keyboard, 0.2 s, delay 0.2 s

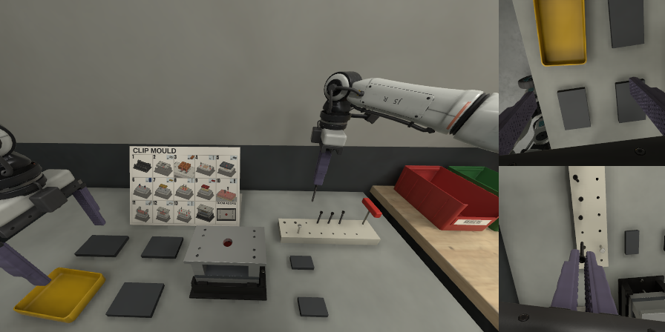R 212 299 418, 0 100 0, -26 0 -97, 8. L -397 348 229, 0 100 0, 3 0 100, 128. Base. Camera 526, 0 51 86, 100 0 0

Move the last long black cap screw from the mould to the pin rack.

R> f29 s1 x8
